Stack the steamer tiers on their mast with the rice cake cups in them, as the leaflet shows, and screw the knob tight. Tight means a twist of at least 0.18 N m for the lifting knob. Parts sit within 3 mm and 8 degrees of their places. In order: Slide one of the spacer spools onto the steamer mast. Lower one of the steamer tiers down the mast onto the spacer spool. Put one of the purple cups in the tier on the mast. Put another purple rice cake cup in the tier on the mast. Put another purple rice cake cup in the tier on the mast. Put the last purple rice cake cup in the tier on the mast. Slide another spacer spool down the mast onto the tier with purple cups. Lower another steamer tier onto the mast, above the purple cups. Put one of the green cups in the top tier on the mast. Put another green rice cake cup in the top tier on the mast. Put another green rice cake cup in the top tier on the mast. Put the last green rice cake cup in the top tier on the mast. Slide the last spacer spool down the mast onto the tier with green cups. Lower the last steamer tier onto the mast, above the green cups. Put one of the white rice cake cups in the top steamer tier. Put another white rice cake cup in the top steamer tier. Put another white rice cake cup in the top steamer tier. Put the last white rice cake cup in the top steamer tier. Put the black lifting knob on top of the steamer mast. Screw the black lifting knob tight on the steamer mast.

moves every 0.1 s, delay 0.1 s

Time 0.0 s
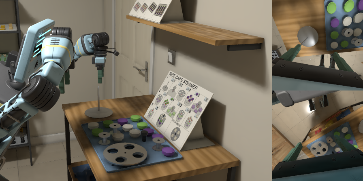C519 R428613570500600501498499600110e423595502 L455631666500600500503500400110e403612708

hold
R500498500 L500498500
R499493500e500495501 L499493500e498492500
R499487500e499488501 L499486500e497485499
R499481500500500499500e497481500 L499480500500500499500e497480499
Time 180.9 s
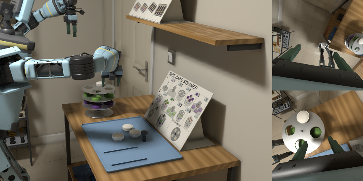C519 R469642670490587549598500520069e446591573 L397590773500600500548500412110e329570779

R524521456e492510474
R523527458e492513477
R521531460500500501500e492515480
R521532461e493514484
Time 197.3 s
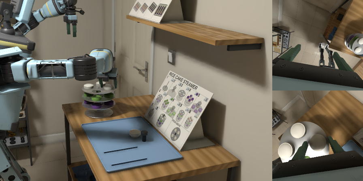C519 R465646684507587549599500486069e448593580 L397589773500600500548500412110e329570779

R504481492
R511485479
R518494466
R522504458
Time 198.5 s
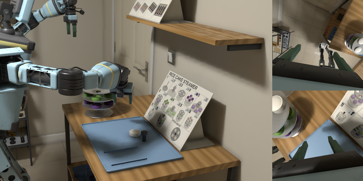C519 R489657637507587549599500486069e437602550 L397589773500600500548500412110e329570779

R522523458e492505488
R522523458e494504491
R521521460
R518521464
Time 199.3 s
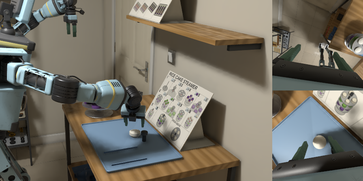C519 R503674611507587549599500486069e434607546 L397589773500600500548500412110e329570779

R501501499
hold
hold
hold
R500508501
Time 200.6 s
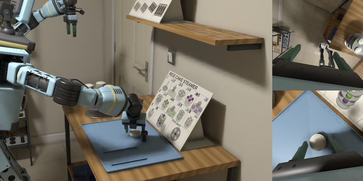C519 R503682611507587549599501485069e435610548 L397589773500600500548500412110e329570779

hold
hold
R500499500
R500494500
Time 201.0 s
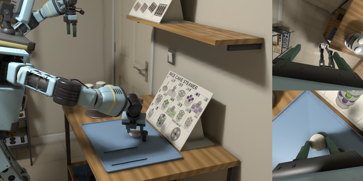C519 R503682611507587549599501485053e435610548 L397589773500600500548500412110e329570779

R500487500500500500496
R500480500
R500477500
R500481500
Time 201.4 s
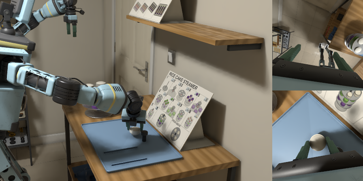C519 R503677611507587549599500484053e434608547 L397589773500600500548500412110e329570779

R500487500
R500493500
hold
hold
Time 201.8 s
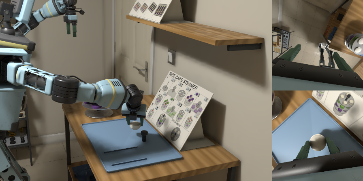C519 R503671611507587549599501485053e434607546 L397589773500600500548500412110e329570779

hold
R496492505
R490485510
R482480519
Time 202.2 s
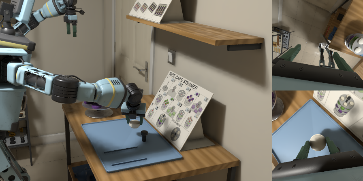C519 R501667613507587549599500484053e433605545 L397589773500600500548500412110e329570779

R474479528499499500500e497489496
R469477534
R467477537
R466477537
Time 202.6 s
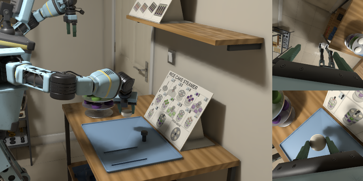C519 R489658627507587549599500485053e432602544 L397590773500600500548500412110e329570779

R466474537
R466474536
R466475536e507489510
R466475537e509487514
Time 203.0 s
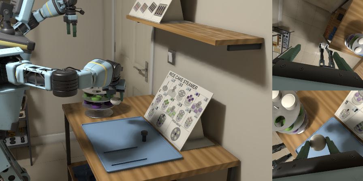C519 R476648640507587549599500485053e433599545 L397589773500600500548500412110e329570779

R466477537e511488518
R464482539500500500500e513489522
R464488540e514490526
R467493538e514492528
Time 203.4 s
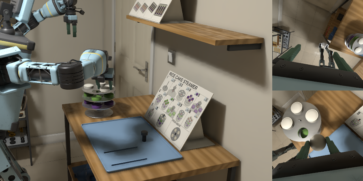C519 R458639659507587549599500485053e440593556 L397590773500600500548500412110e329570779

R472498533e512493527
R480507523500499500500
R488508514
R495508506
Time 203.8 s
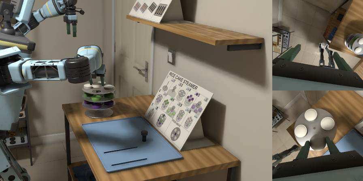C519 R449640670507587549599500486053e444592566 L397589773500600500548500412110e329570779

hold
R500500500
hold
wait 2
R500505500
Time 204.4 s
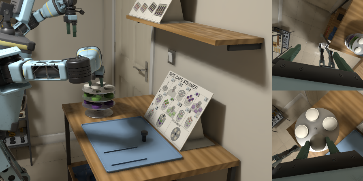C519 R449641670507587549599500486053e444592566 L397589773500600500548500412110e329570779

R501511500
R501514499
R501513499
R500507500500501499500
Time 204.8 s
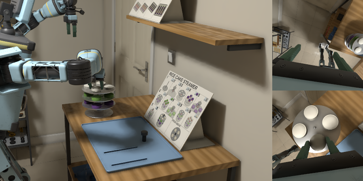C519 R449646670507587549599500486053e444594566 L397590773500600500548500412110e329570779

hold
hold
hold
R500501500500499500516
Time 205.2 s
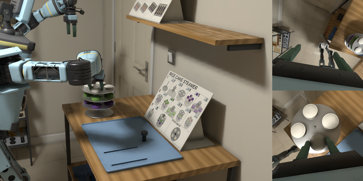C519 R449647670508587549599499485053e444594566 L397589773500600500548500412110e329570779

hold
hold
hold
R500494500
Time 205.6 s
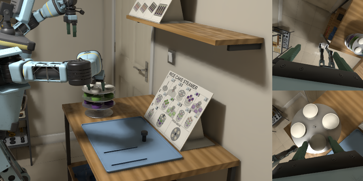C519 R449647670508587549599499486069e444595566 L397589773500600500548500412110e329570779

R500485499
R505482494499497500487
R512487485497492501500
R519495477496487501500
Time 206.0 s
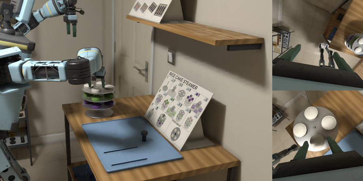C519 R451641667505588548600499491056e443593564 L397589773500600500548500412110e329570779

R523504472495484501500
R525510470494482500500e496503491
R525511471494482499500e497502494
R524510472494482499500e498503496
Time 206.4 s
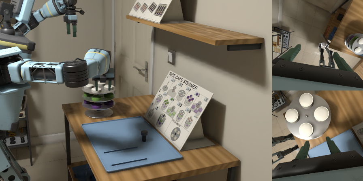C519 R461643656495591541599500513056e442594560 L397589773500600500548500412110e329570779

R523511472494482499500e500504499
R523511472494482498500e500503499
R523510472494483497500
R524509473495483497500
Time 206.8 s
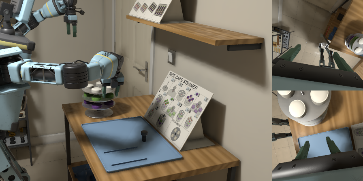C519 R472648643487595529591499542056e441596559 L397589773500600500548500412110e329570779

R524510473495482497500
R524511473495482497500
R524511473495483496500
R524511473495483496500
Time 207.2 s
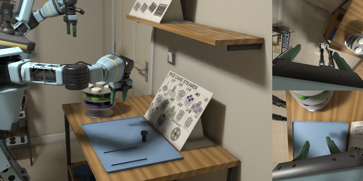C519 R481652632485597520579499562056e442597560 L397589773500600500548500412110e329570779

R524512472495482496500
R525512473496482495500
R525512473496483495500e501500503
R526512473497483495500e501500503
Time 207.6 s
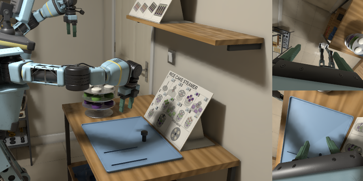C519 R492657621487599510560499580056e443599562 L397589773500600500548500412110e329570779

R527512472497482495500
R527513472497482494500
R527513472497483494500
R526513473498484494500
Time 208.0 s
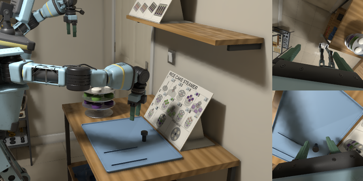C519 R503663608493600503537500593056e443600563 L397589773500600500548500412110e329570779

R524513475499485495500
R519513480499488496500
R513514487499492497500
R508511493500496498500
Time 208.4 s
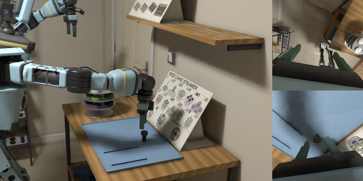C519 R513669598500600500516500599056e444603565 L397589773500600500548500412110e329570779

hold
hold
hold
hold
hold
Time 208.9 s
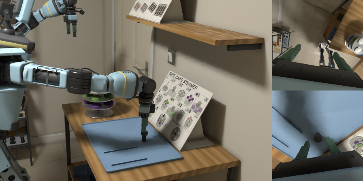C519 R514671598500600501515499599056e444604565 L397589773500600500548500412110e329570779

R500506501499500500500
R501512501
R501516501
R501516500
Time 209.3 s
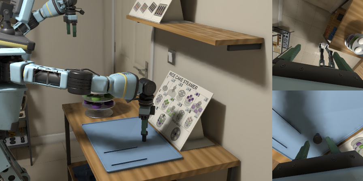C519 R514674598500600500515500599056e445605566 L397589773500600500548500412110e329570779

R501514500
R500512500
hold
R500502500
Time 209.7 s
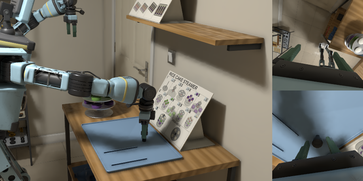C519 R514680598500600500515500599056e445608568 L397589773500600500548500412110e329570779

R500500500
R500500500500500500470
hold
hold
hold
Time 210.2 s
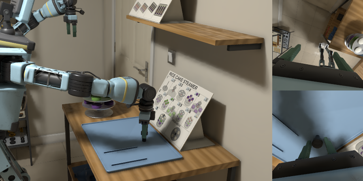C519 R515680598500600500515500599033e445608568 L397589773500600500548500412110e329570779

hold
hold
R500496500500500500493
R500489500500500500504
R500482500
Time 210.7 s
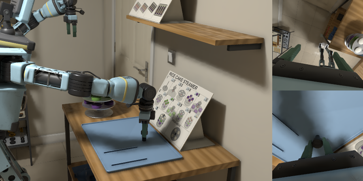C519 R514679598500600500515500599032e445608568 L397589773500600500548500412110e329570779

R500476500
R500477500
R500481500
R500489500
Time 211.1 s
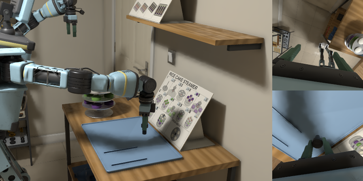C519 R514669598501600500515500599032e445603566 L397589773500600500548500412110e329570779

R500495500
hold
hold
R497494505500498500500
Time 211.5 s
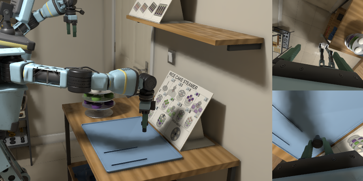C519 R514667598500600500515500599032e445603566 L397589773500600500548500412110e329570779

R492487511500495500500e499490497
R485483520500492500500
R479483529500489500500
R474484536500486500500
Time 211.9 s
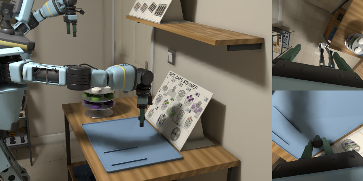C519 R509661606501600500504500600032e444599564 L397589773500600500548500412110e329569779

R472483539500484501500
R472483540500484501500
R471483540500484501500
R471482540500484500500
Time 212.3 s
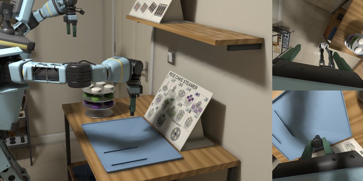C519 R496654623501600499480501598032e444596566 L397589773500600500548500412110e329569779

R471481540500483501500e504489514
R471481539500483501500e504488516
R472480539500484501500e504489519
R472480540501484500500
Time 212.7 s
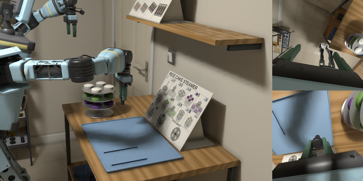C519 R485646638500600499459501591032e446593571 L397589773500600500548500412110e329570779

R471481539500483500500
R471481539500483501500
R472480539500483501500
R472482539500483500500
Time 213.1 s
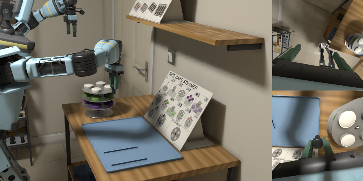C519 R473638655500600500438500578032e447589581 L397590773500600500548500412110e329569779

R471483540500483500500e501489533
R470486541500483500500e499488535
R471489541500483500500e498491536
R474494539501484500500e497495534
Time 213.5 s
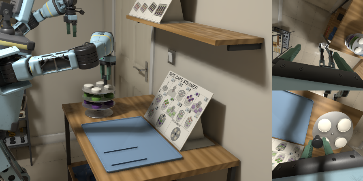C519 R460631673500600499420501560032e448584595 L397589773500600500548500412110e329569779

R479500533500486501500
R486504523500491501500
R491509513500495500500
R496506506
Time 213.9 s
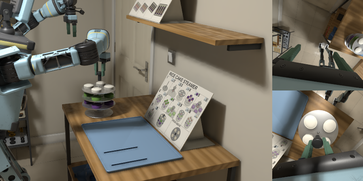C519 R451632686500600499410500544032e447584609 L397590773500600500548500412110e329569779

R499501502501499500500
hold
hold
hold
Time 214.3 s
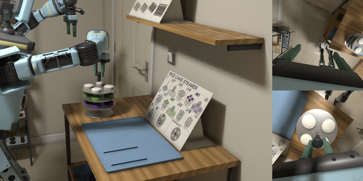C519 R451633686500600500410500543032e447584609 L397589773500600500548500412110e329569779

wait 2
R499505497
R498510494
R498512494
R499511495
R500510497
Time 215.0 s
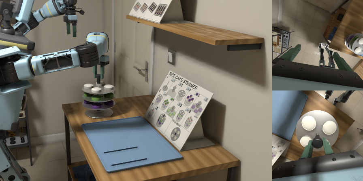C519 R450636684500600500410500543032e447586607 L397589773500600500548500412110e329569779

R500509499
R500509501501500499500
R500509500
R500505500500500500500
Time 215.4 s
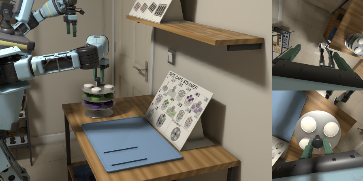C519 R450640684500600501410500543032e448588606 L397589773500600500548500412110e329569779

R500501500
hold
hold
R500501499500522500500
R500501499500545500500e499494500
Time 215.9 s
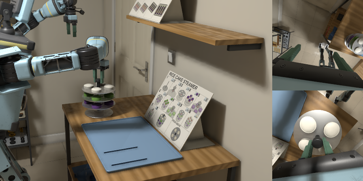C519 R450641684501600501412500547032e448588606 L397589773500600500548500412110e329569779

R500501499500553501500
R500501499500554500500
R500501499500554500500
R499501499500554500500
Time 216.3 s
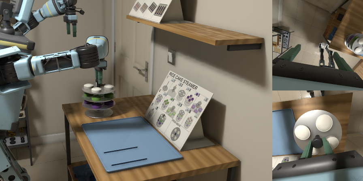C519 R451641684501600500461500592032e448586606 L397589773500600500548500412110e329569779

R499500500500554500500e499494499
R499500500500553500500
R499500500501554500500
R499500500501554500500
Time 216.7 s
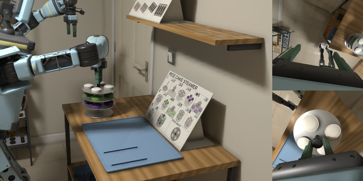C519 R451641683500600500548500587032e447584606 L397590773500600500548500412110e329569779

R499500500500554500500e498492500
R499500501500554500500
R499500501501554500500
R499500501501554500500
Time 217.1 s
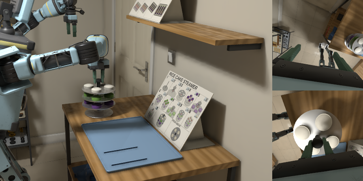C519 R450641683500600500594500535032e447582606 L397589773500600500548500412110e329569779

R499500501500554500500
R500500501500554499500e498492502
R500500501500554499500
R500500501500554500500
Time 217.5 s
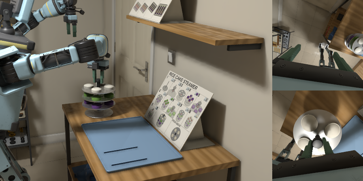C519 R450641683500600501590500457032e446580606 L397589773500600500548500412110e329569779

R500500501500554500500e497490502
R500500501500554499500
R501500501500553500500
R501500501500554500500
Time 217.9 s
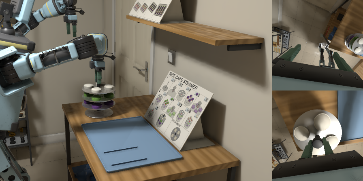C519 R450641684500600501521501402032e445575607 L397589773500600500548500412110e329570779

R501500501500554500500
R501500501500554500500e495488504
R501500501499554500500
R501500500499550500500
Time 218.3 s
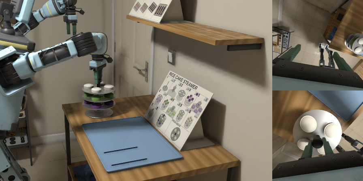C519 R450641684500600501453501412032e444572607 L397589773500600500548500412110e329570779

R501500500500532500500
hold
hold
hold
